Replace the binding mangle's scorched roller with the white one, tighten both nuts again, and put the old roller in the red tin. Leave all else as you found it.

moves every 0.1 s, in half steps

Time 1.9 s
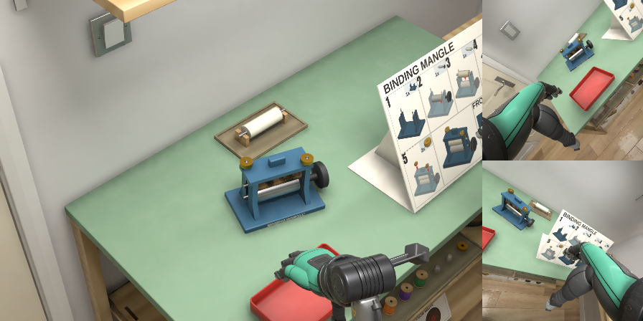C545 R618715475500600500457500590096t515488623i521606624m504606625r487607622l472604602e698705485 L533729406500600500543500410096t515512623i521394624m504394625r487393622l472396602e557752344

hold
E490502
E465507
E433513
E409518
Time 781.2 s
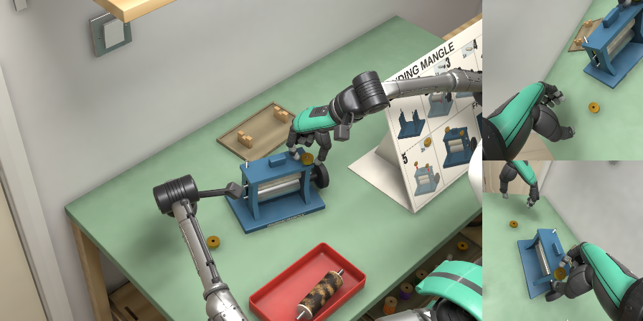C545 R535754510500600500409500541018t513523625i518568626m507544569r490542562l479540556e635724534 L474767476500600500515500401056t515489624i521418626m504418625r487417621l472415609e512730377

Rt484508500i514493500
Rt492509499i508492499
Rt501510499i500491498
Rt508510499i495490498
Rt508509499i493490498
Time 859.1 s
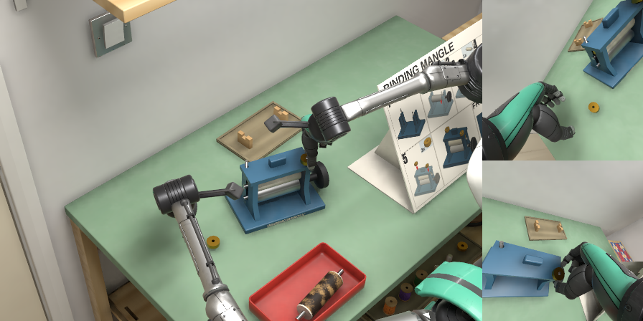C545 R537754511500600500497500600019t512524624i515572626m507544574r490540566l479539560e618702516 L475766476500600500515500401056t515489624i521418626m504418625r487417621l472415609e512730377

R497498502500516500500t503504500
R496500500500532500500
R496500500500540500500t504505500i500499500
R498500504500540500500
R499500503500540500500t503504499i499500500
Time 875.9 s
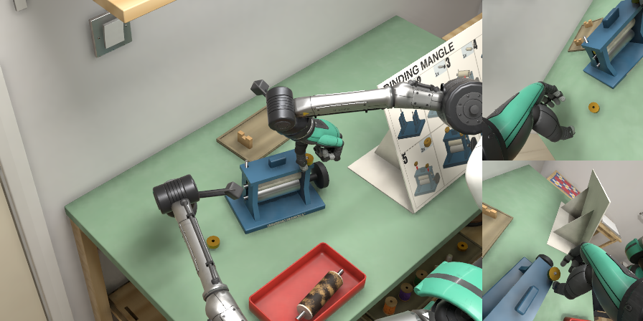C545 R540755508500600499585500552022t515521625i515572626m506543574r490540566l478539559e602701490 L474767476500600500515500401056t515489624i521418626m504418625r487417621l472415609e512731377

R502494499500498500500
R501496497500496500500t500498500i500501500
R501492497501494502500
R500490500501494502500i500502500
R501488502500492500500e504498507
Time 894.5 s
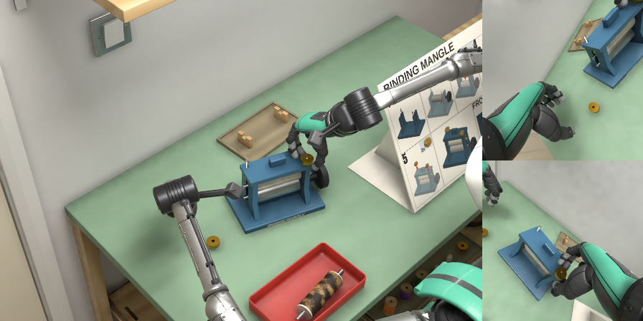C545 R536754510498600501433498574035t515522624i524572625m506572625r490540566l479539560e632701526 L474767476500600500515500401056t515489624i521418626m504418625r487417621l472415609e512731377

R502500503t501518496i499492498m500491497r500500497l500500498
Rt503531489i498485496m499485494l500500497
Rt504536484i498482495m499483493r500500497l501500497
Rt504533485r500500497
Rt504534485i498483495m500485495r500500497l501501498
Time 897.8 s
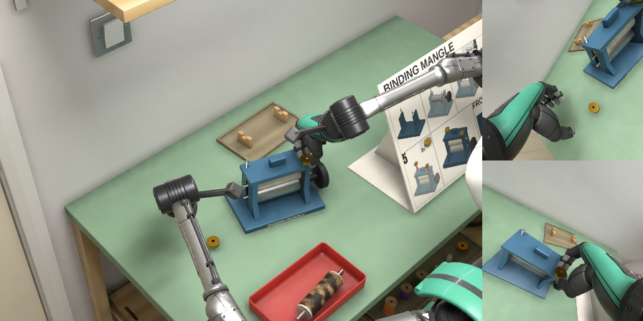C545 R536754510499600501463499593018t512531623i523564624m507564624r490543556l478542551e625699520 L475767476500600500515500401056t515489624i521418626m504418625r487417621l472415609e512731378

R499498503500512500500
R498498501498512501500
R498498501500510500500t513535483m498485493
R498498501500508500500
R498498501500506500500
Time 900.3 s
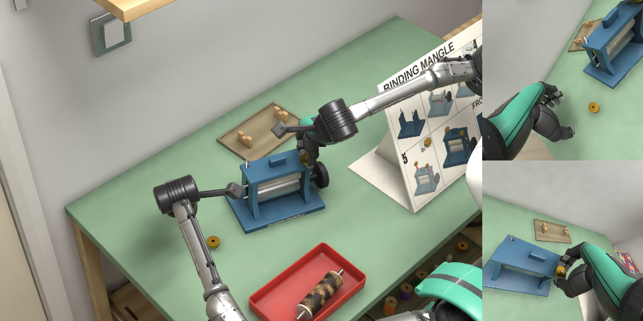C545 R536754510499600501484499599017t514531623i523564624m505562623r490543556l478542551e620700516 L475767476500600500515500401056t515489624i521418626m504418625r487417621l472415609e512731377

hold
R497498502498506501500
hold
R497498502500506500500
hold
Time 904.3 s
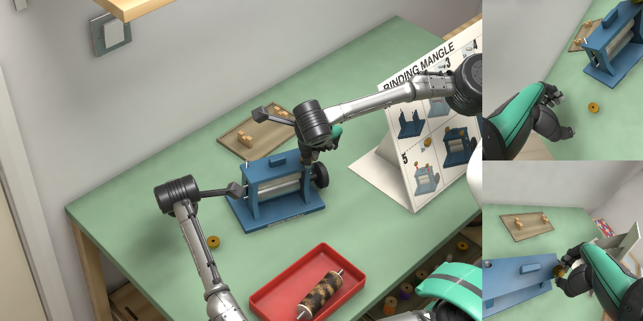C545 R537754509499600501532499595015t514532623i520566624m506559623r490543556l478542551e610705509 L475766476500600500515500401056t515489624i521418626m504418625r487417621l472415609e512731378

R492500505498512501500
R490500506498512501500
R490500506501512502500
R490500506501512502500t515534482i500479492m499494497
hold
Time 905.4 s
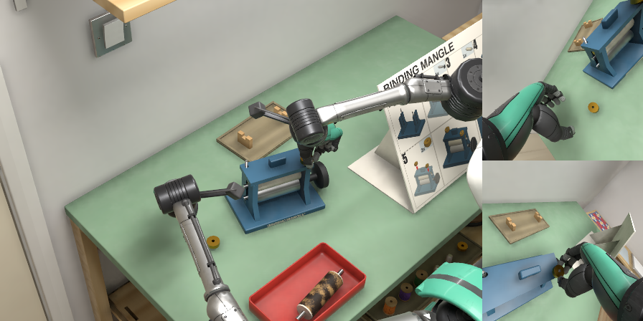C545 R537754509500600501541499591011t510535622i523566624m505557621r490543556l478542551e608706507 L475766476500600500515500401056t515489624i521418626m504418625r487417621l472415609e512731377

hold
Rt512533484i497477493m500489496
hold
R498502501500500500500
Rt513534483i498477491
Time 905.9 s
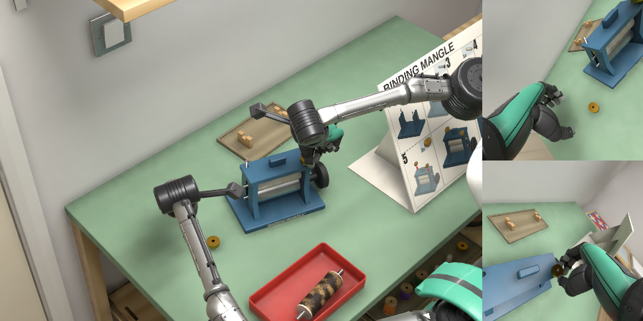C545 R538754509500600501542499591006t511537622i522565625m506550620r490543556l478542551e608706507 L475766476500600500515500401056t515489624i521418626m504418625r487417621l472415609e512731378

hold
Ri497475490m500499500
Rt512531484m500497498
hold
Rt508520492i500484495m500498499
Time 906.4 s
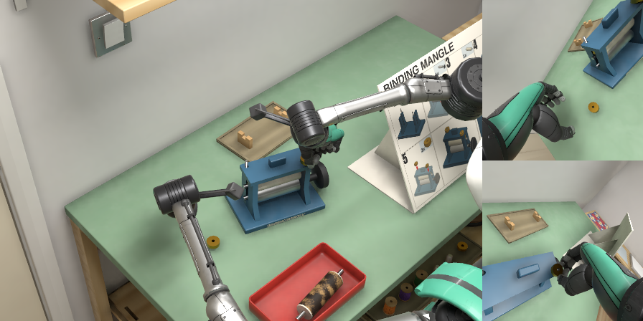C545 R538754508500600501542499591004t512538622i520566625m506549619r490543556l478542551e608706507 L475766476500600500515500401056t515489624i521418626m504418625r487417621l472415609e512731377

Rt501503499i502497499m500499500
Rt500499500i501501500m500501500
Rt500499500i501502500m500502500
Rt500499500i500502500m500504501
Rt501499500i500502500
Rt502491501i500506500m500516505r500498502l500499502
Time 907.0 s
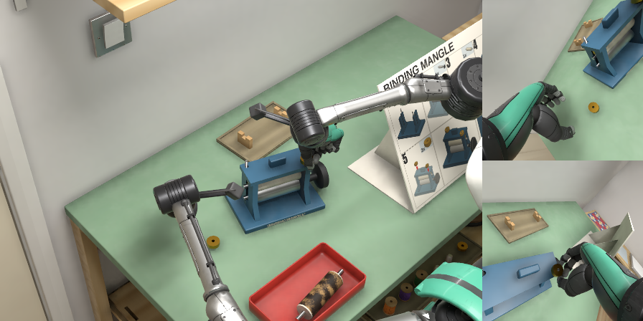C545 R538755509500600501542499591009t511534622i522569626m505549618r490543556l478542551e608706507 L475767476500600500515500401056t515489624i521418626m504418625r487417621l472415609e512731377

Rt504482501i501511500m501529506r500497504l500499503
Rt503483502i501511500m501535506r500498507l501498506
Rt502490501i501505500m501520503l500499504
Ri501500500m500503501r500500503l500500502
Ri501497500m500495500r500500502l500500502
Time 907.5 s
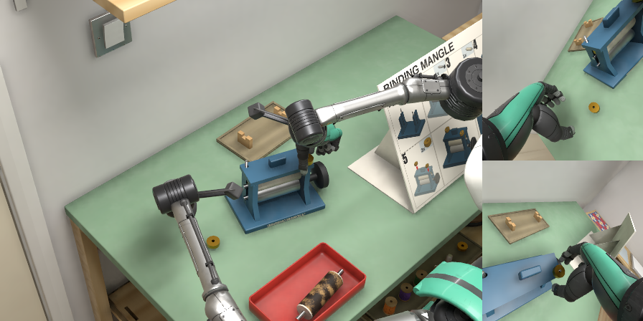C545 R537755509500600501542499591049t514516624i523580626m506582625r490541563l478540556e608706507 L474767476500600500515500401056t515489624i521418626m504418625r487417621l472415609e512731378

Rr500500502
Rm500498500r500500502
Rr500500502l501499502
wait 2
Li500499500
Lt500504501i500494501m500497501r500503500
Lt500512501i501486501m501490501r501518492l502513500
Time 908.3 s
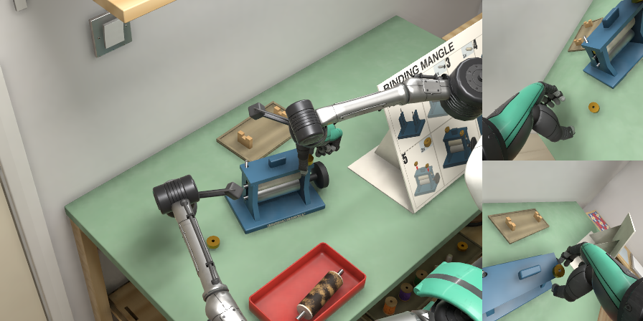C545 R537755509500600501541499591046t515516624i524577626m506577625r490540566l479539560e608706507 L474767476500600500515500401059t515490625i521416626m504417626r487418621l472415609e512731377

Lt500519499i502482499m502482500r502539472l505534490
Lt500518498i502484498m502481499r502536454l507545465
Lm501486499r502520456l504530453
Lr501505478l501510465
Ll500500487
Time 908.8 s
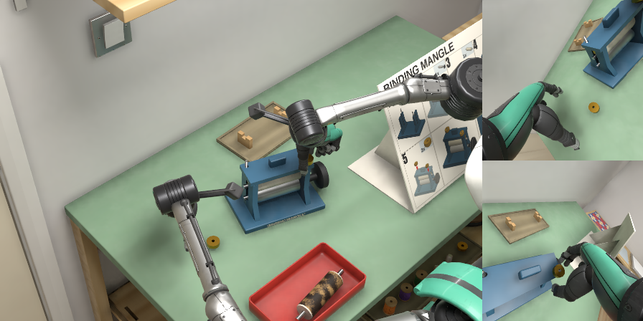C545 R537755509500600501541499591046t515516624i524577626m506577625r490540566l479539560e608706507 L474767476500600500515500401096t515512623i523395624m506394625r490460570l479462564e512731377

Lr500500498l500499496
Lr500500498l500499497
Lr500500498
Lr500500498
hold
hold
Lr500499499l501500500
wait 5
R495492503498500501500t500499500i500501500m500501500 L503500501t500499501i500501501m500502500
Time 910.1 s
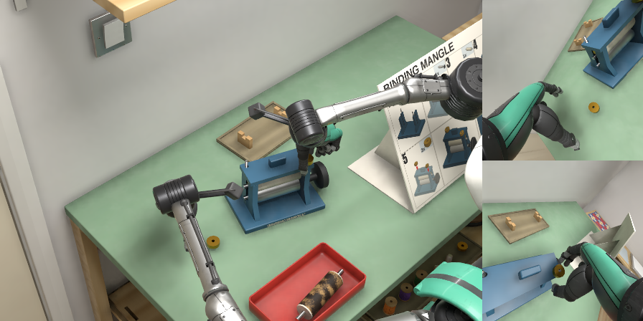C545 R537755509500600501541499591046t515516624i524577626m506577625r490540566l479539560e608706507 L474767476500600500515500401096t515512623i523394624m506394625r490460566l479461559e512731377

R492486505499498503500t500498500i500502500m500502500 L506500501500498500500t500497501i500503501m500503500
R493484504499498503500 L507502500m500503500
R498486501498498501500t500498500i500502500m500502500 L507502500500498500500t500496501i500502500
R502486499498496501500 L507502500500498500500t500496501i500499500m500501500
R502484499500494500500t501497500i500502500m500502500 L508502502500498500500t500487503i500503501m500506501r500500498l500500498
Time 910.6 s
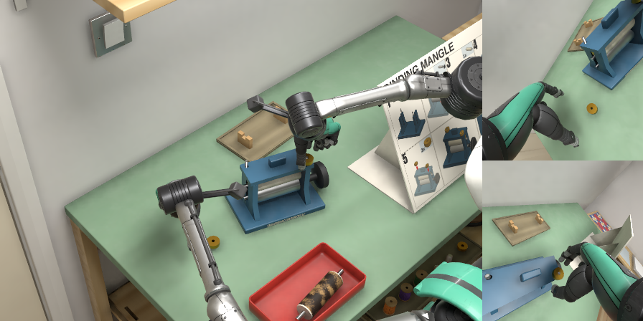C545 R536751510499600500540501592051t514514624i524580626m506580625r490540566l479539560e609705507 L476767476500600500517500401093t515507625i523401626m506397625r490460566l479461559e512731377

R502484499500490500500 L508502502500496500500t500497500i501500499m500505500r500501500l500500501
R503484498500488500500i500502500m500502500 L510502501t500499499i501500499m500504500r500500501l500500501
R506482499500482500500t500498500i500502500m500502500 L511502503500498500500m500504499r500500501l500500501
R507482496500476500500i500502500m500502500e523476511 L511504503500498500500t500499499i500499498m500504500
R507484493500470500500t500498500i500502500m500502500e527466509 L509504504500496500500t500496500i500503498m500505500
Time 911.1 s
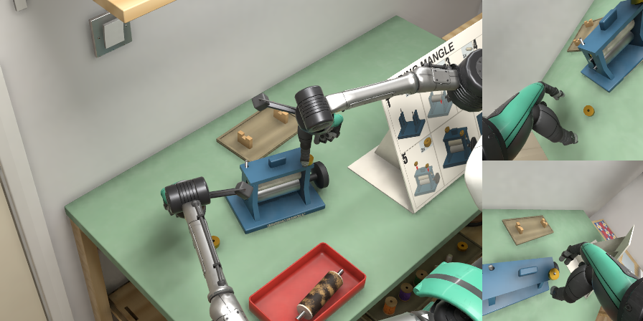C545 R537747509499600499526501597057t515511624i524583626m506583625r490540566l479539560e612701509 L478768477500600500519500402083t515502624i524404627m506405625r490460566l479461560e512731376

R507486493500468500500e530464507 L508504502500496500500t500495500m500505500
R508488490500468500500 L510502501500496500500t500495500i500501499m500505500
R511496491500470500500 L510508501500496500500t500496500i500504500m500505500
R509494492501470502500 L509502504t500496500i500505500
R513498490500468500500 L511506503500496500500t500496500m500504500
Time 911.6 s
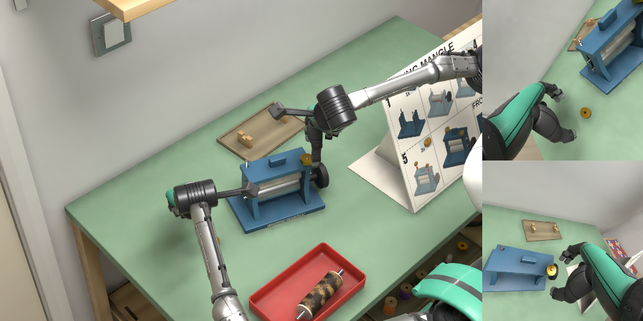C545 R539745507499600500498500600059t515510624i524584626m506584625r490540566l479539560e620695513 L481770478500600500523500403069t515495625i524411626m506412625r490460566l479461560e512732375

R515500486500468500500 L512508500500496500500t500496500i500504500
R517502485500468500500 L512510500500496500500t500492500i500503500m500504499r500500499l500500499
R517504485500466500500 L513510502500496500500t500499500i500502500m501502500r500499500l501500500
R518504484500466500500 L511510503500496500500t500497500i500505500m501504500r500499500e502494496
R521504485500468500500 L511510503500496500500t500493500m500504500
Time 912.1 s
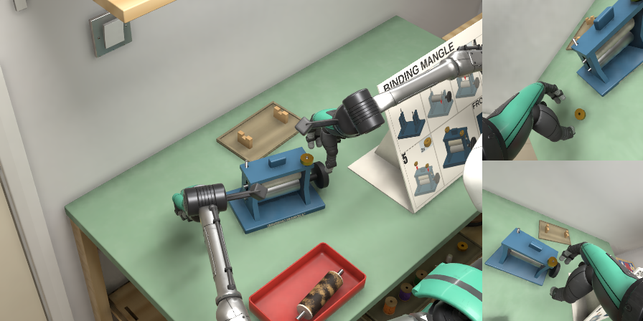C545 R543746503499600500468500595059t515510624i524584626m506584625r490540566l479539560e628694519 L484773478500600500526500404059t515490625i523416625m507417625r490459566l479461559e513732374

R521504485500470500500 L510506501500496500500t500499500i500501500m500502500r500501500
R519508486500470500500 L512512500500496500500t500499500i500501500m500501500
R515506486500470500500 L510512501t500491498i500507499m500506499r500500498l500500498
R515508486500472500500 L510512501500498500500t500499500i500502500m500502500r500499500l499500500
R515508486500474500500 L507508500t500496500i500502500m500503500
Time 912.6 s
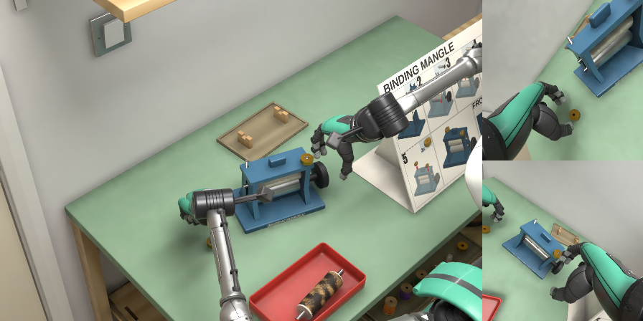C545 R547748500499600500443499582059t515510624i524584626m506584625r490540566l479539560e635695524 L486775478500600500529500404044t515481624i523423625m506423625r490460565l479461559e513732373

R517510489500476500500 L504508500500498500500t500503501m500500501r500500501l500500501
R515512491500478500500 L504508500t500501500i500502500
R514512492500478500500 L503510501t500501500
R512512493500480500500 L501508502t500499500m500501500
R512514493500482500500 L501508502t500499500i500501500
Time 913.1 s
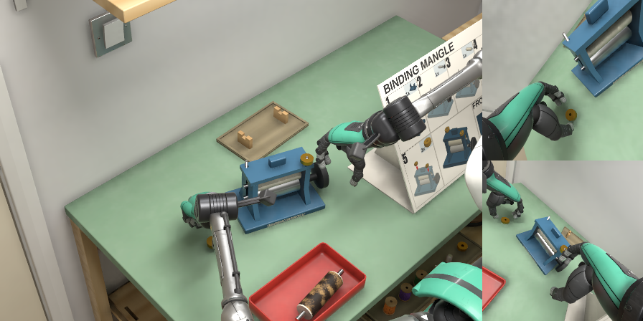C545 R551751497499600500427499569059t515510624i524584626m506584625r490540566l479539560e641698528 L487778479500600500530500405045t515483624i524423625m506423625r490460566l479461560e513733373

R514516492500482500500 L503508501
R512516493498484501500 L502510499m500501500
R510516494498486501500 L500508500
R510516494500486500500 L501510502
R510514494500486500500 L501510502t500499500m500501500
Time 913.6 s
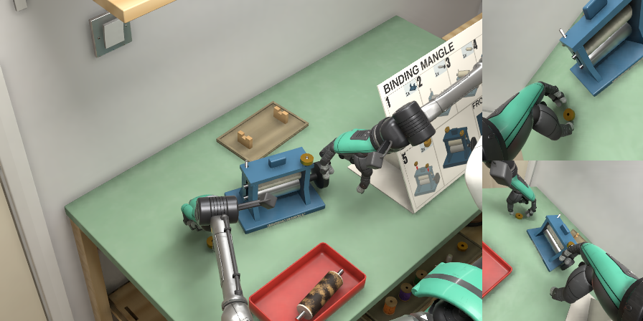C545 R554755495498600500418499558059t515510624i524584626m506584625r490540566l479539560e645701531 L487780479500600500530500405044t515483624i523424625m506424625r490460566l479461560e513734373

R508514495500488500500 L502508499i500501500
R507512496500490500500 L502506499
R506512494500492500500 L500506500
R505510497500494500500 L500506500
R503506498500496500500
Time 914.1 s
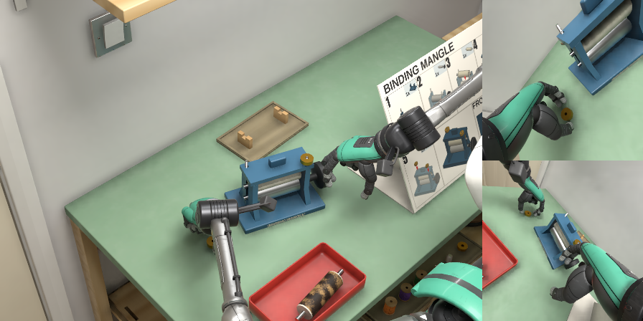C545 R556759494498600500414499550059t515510624i524584626m506584625r490540566l479539560e647703533 L487782479500600500530500405042t515482624i523425625m506425625r490460566l479461560e513734373

R502500499 L500500500
hold
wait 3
L502500499
L502500496
L504500495
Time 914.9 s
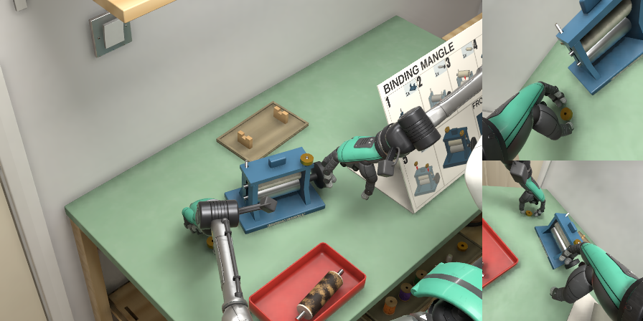C545 R556759494498600500413499549059t515510624i524584626m506584625r490540566l479539560e647703533 L488783479500600500530500405042t515482624i523425625m506425625r490460566l479461560e513734373

L502500496
L502502499
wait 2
L500500500
hold
L499502498
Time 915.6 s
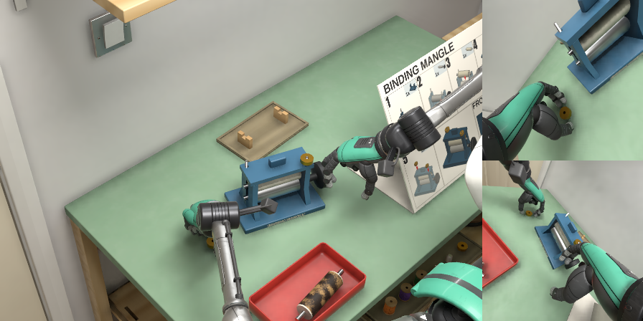C545 R556759494498600500413499549059t515510624i524584626m506584625r490540566l479539560e647703533 L488783478500600500530500405042t515482624i523425625m506425625r490460566l479461560e513734373

hold
hold
L502500499
hold
hold
L500500500
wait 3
Lt500498500i500501500m500501500
L500502500t500491499i500504500m500505499r500500498l500500499
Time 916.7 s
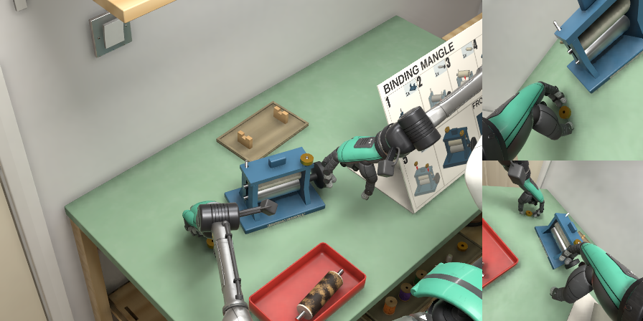C545 R556759494498600500413499549059t515510624i524584626m506584625r490540566l479539560e647703533 L488784478500600500530500405042t515481624i523425625m506425625r490460566l479461560e513735372

Lt500498500i500501500m500501500r499500500l501500500
Lt500492499i500504500m500504499r500500499l500500499
Lt501488498i500507499m500506499r500500497l501500497
Lt501491498i500506499m500505499
Lt501489497i499507498m500507498r500500497
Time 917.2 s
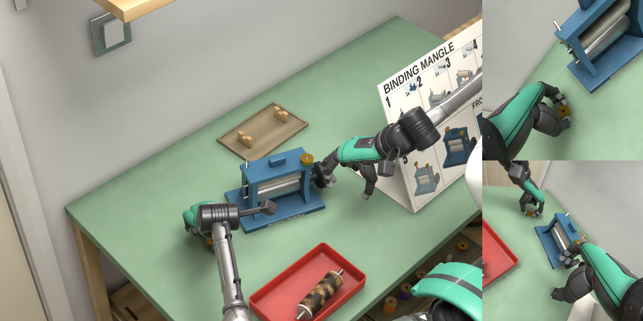C545 R556759494498600500413499549059t515510624i524584626m506584625r490540566l479539560e647703533 L488784478500600500530500405023t516469623i524432625m506432624r490460562l479461556e513735373

Lt500490497i499506499m500507498r500500497l501499498
Ll500500498
Lt500490497i500506499m500507498r500500497l500500498
Lt500489497r500499497l500500498
Ll500499498
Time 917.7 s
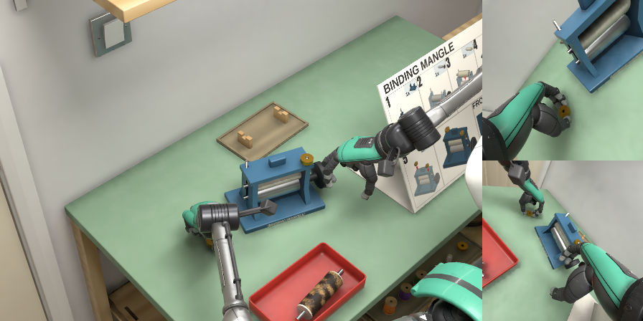C545 R556759494498600500413499549059t515510624i524584626m506584625r490540566l479539560e647703533 L488784478500600500530500405020t516469623i524434624m507433624r490459558l479460553e513735372

Lm499507498r500499498l500499498
hold
hold
Lt501488497i499506499m500508498r499499499l500499499
hold
hold
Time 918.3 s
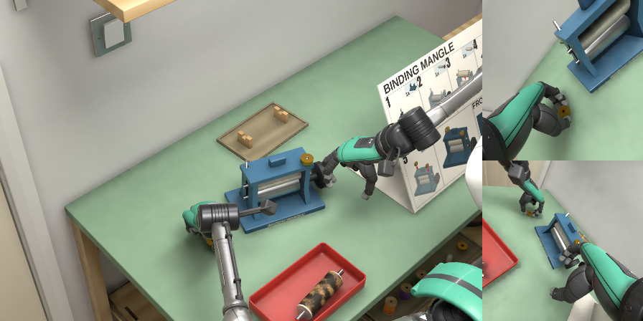C545 R556759494498600500413499549059t515510624i524584626m506584625r490540566l479539560e647703533 L488784478500600500530500405020t516469623i524434625m506434625r490458556l478459551e513735372

R500500500
L500496500
R502502499 L502488499
R503504498 L502480499t500486496i499506498m500509497r500499499
R503506498 L500474500
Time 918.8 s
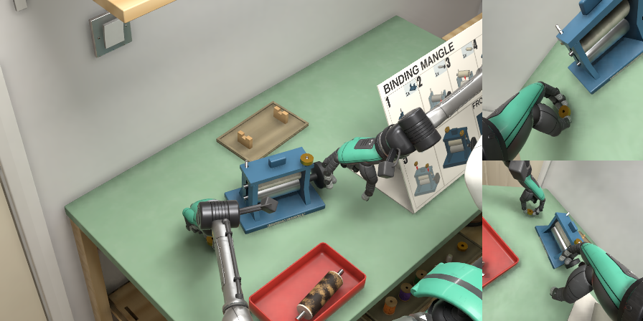C545 R556759494498600500413499549059t515510624i524584626m506584625r490540566l479539560e647703533 L488782478500600500530500405020t516469623i524435625m506434625r490458556l478459551e513734372

R503506498 L501470502
R503506498 L501470502
R503506498 L501468502
R503506498 L501464502
R504506500 L502460503
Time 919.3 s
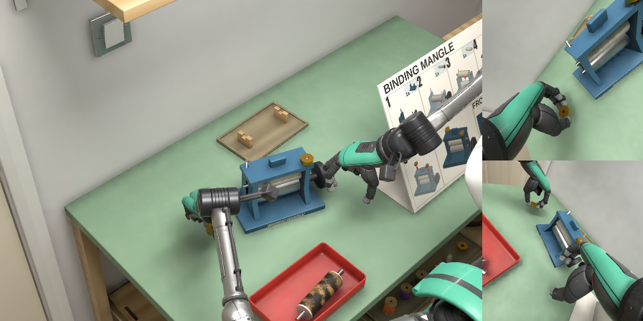C545 R557761493498600500413499549059t515510624i524584626m506584625r490540566l479539560e647704533 L488773479500600500530500405020t516469623i524435624m506434625r490457556l478459551e513733373

R506508499 L503460505
R505508497 L504460510
R504508495501500497500 L505458511e497482514
R502508496 L506458513
R505508497 L506458513
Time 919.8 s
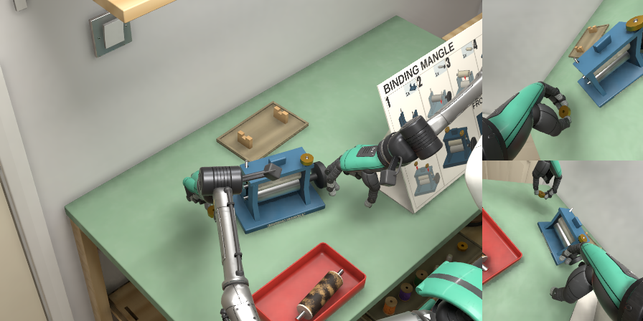C545 R558763492500600500413500550059t515510624i524584626m506584625r490540566l479539560e647704533 L489762481500600500530500405020t516469623i524435624m506434625r490457556l478459551e512729376

R505508497 L509460515
R503508498 L511458517
R503510498 L513460520
R505510497 L516458525
R505510497 L516460530
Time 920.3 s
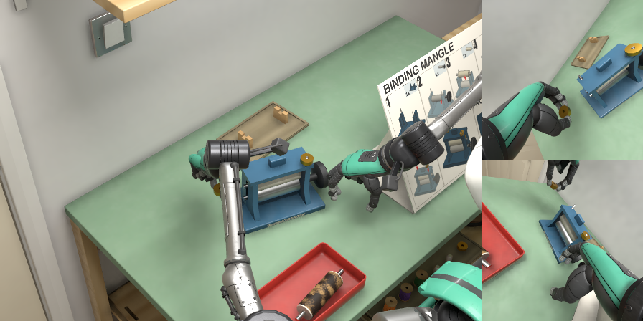C545 R559766492500600500413500550059t515510624i524584626m506584625r490540566l479539560e647705534 L492752487500600500530500405020t516469623i524435624m506434625r490457556l478459551e512726382

R505510497 L516464533
R505510497 L518472533
R505508497 L517484532
R505508497 L520492532
R505508497 L522496531
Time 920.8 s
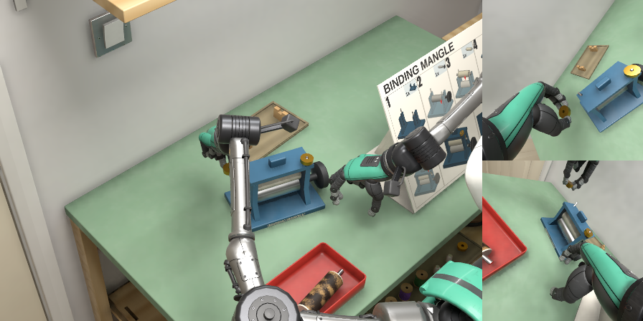C545 R560769491500600500413500550059t515510624i524584626m506584625r490540566l479539560e647706534 L497747496500600500530500405020t516469623i524435624m506434625r490457556l478459551e511724391

R505506497e501494497 L525498532e501490525
R503506498 L525500532
R503506498 L523500530
R503506498 L521502527
R503506498 L519502523
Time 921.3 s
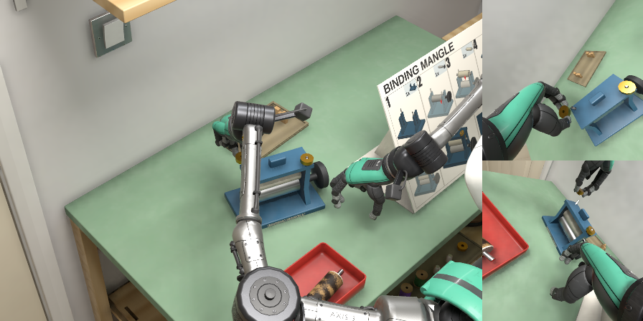C545 R561770491499600500413500550059t515510624i524584626m506584625r490540566l479539560e647706534 L503747503500600500530500405020t516469623i524435624m506434625r490457556l478459551e511722398

R503506498 L514502519
R503504498 L511506514
R503502498 L509512511
L507512507
hold
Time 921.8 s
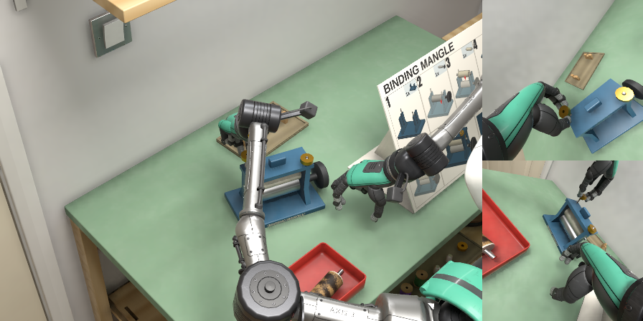C545 R562771490500600500413500550059t515510624i524584626m506584625r490540566l479539560e647706534 L505750507500600500530500405020t516469623i524435624m506434625r490457556l478459551e512723401

R500500500
hold
Li499505500
hold
hold
hold
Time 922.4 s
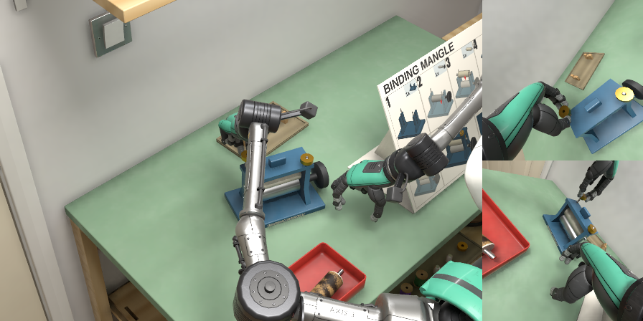C545 R562772490500600500413500550059t515510624i524584626m506584625r490540566l479539560e647706534 L505749507500600500530500405020t516469623i524435626m506434625r490457556l478459551e512723401

hold
L499500498
hold
L500500496
hold
hold
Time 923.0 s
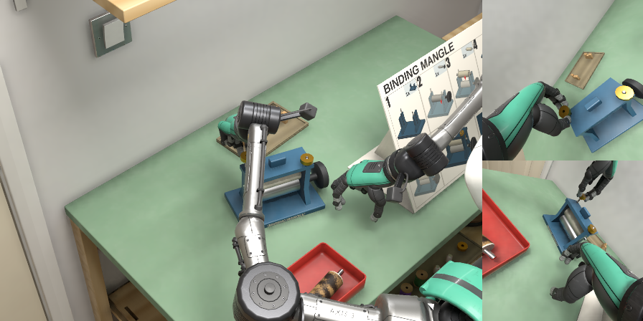C545 R562772490500600500413500550059t515510624i524584626m506584625r490540566l479539560e647706534 L505750506500600500530500405020t516469623i524435626m506434625r490457556l478459551e512723401

hold
L500500500
hold
L500502500
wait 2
L499502498
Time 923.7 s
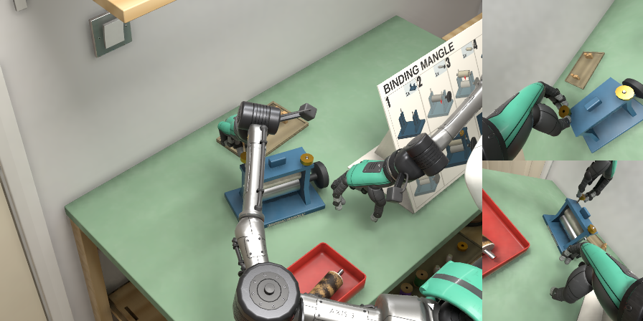C545 R562772490500600500413500550059t515510624i524584626m506584625r490540566l479539560e647706534 L505750506500600500530500405020t516469623i524435626m506434625r490457556l478459551e512723401

hold
L500502500
L500504500
hold
hold
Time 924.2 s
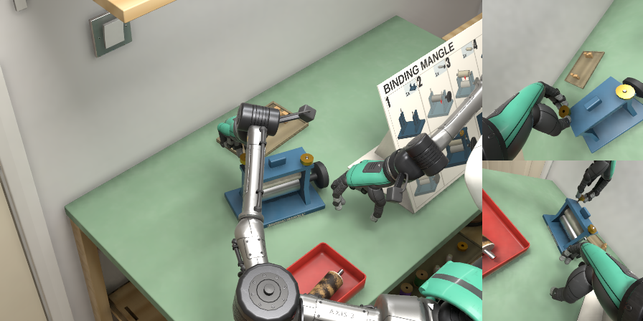C545 R562772490500600500413500550059t515510624i524584626m506584625r490540566l479539560e647706534 L505751506500600500530500405020t516469623i524435626m506434625r490457556l478459551e512723401

L502500499
hold
L502502499
hold
L500502500
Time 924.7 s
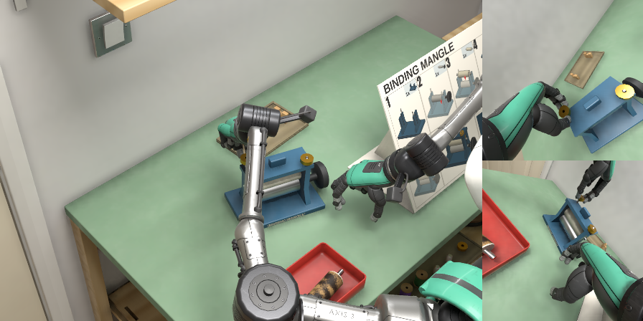C545 R562772490500600500413500550059t515510624i524584626m506584625r490540566l479539560e647706534 L505751506500600500530500405020t516469623i524435626m506434625r490457556l478459551e512724400

hold
hold
L500500500t498492498i500503499m500507497
hold
L502502499
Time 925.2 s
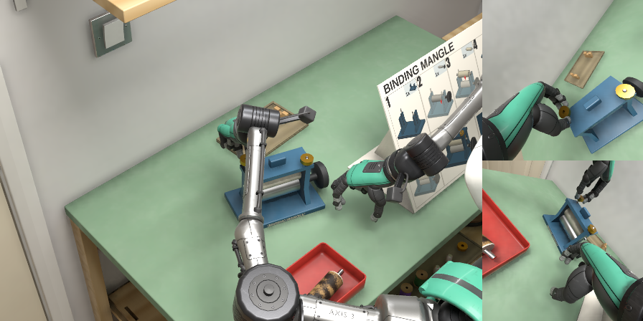C545 R562772490500600500413500550059t515510624i524584626m506584625r490540566l479539560e647706534 L505752506500600500530500405020t515470624i524435625m506434625r490457556l478459551e512724400

L502502499t500490497
L501502497
L501502497
hold
L502502499t501490497i499504499m500508497
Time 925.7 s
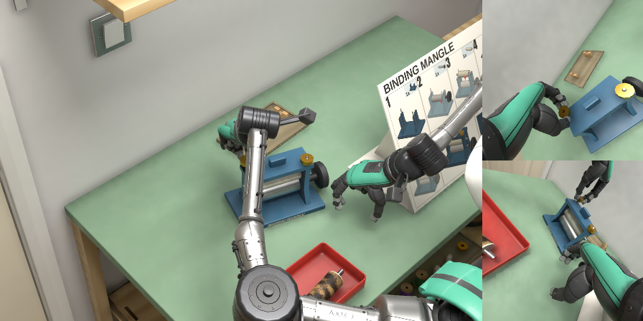C545 R562772490500600500413500550059t515510624i524584626m506584625r490540566l479539560e647706534 L505752506500600500530500405020t515469623i524435625m506434625r490457556l478459551e511724400

hold
Lt501489497m500509497
Lt501488497i499505499
Lt501487496i499505498
Lt501486496i499506498m499510496
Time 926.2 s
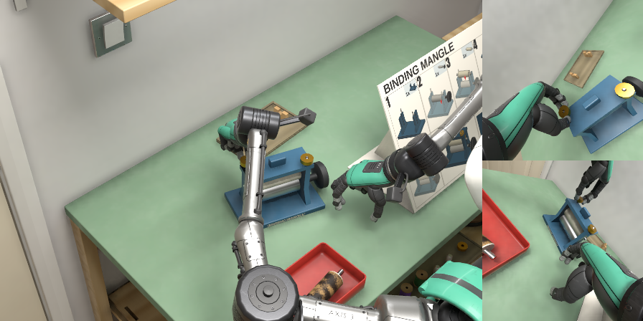C545 R561772490500600500413500550059t515510624i524584626m506584625r490540566l479539560e647706534 L505753506500600500530500405020t515469624i524435625m507433625r490457556l478459551e511724400

L500500500
hold
Lt500492498i499503500m500508498
Lt500491497i499504499m500508497
L502500499i499503499
Lm500508497
L500500500i500503499
L500502500
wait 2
